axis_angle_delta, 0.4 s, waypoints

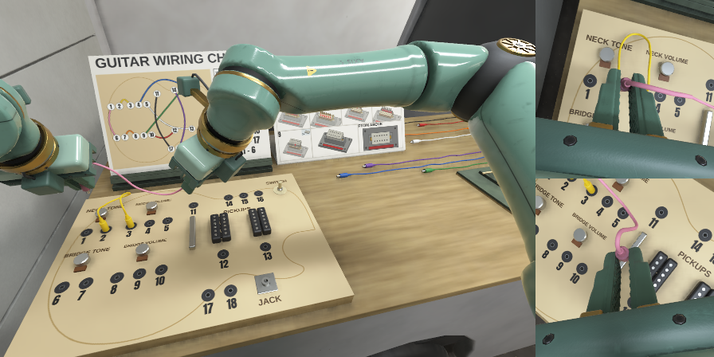R 542 -109 159, 49 29 -82, 51 -86 0, 10. L 655 55 148, 55 -17 -82, -29 -96 0, 10. Base. Head -30 36. Camera 181 -43 420, 70 -40 -59, -50 -87 0

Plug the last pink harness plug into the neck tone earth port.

right position: -0.1 -0.1 0.0; rotation: 0.73 -0.68 0.02 0.1; gripper: 0.0
left position: -0.1 -0.1 0.1; rotation: 0.55 -0.83 0.07 0.1; gripper: 0.0
base: 1.6 3.7 -1.0
